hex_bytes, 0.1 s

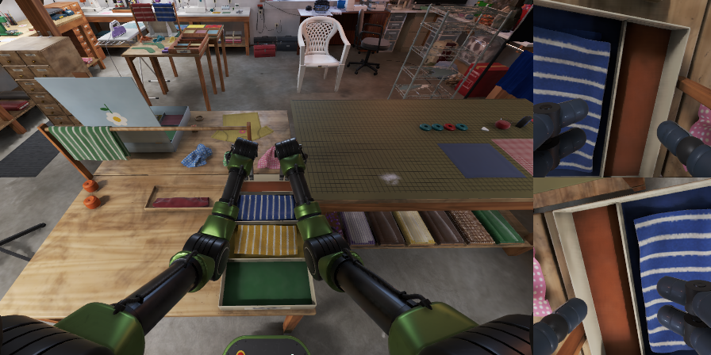R 78 673 644, 1 99 16, -6 16 -98, 50, tips 0 -34 146, 12 33 147, -12 33 147. L -78 672 643, -1 99 17, -7 -17 98, 50, tips 0 34 146, 12 -32 147, -12 -33 147. Base. Head 0 48. Camera 881, 0 74 67, 100 0 0

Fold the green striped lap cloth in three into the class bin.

8017A970888E8007FF9B78008008008008008008008008007FB8617117787FA7FF9B3800800800800800800800800800800800800800800
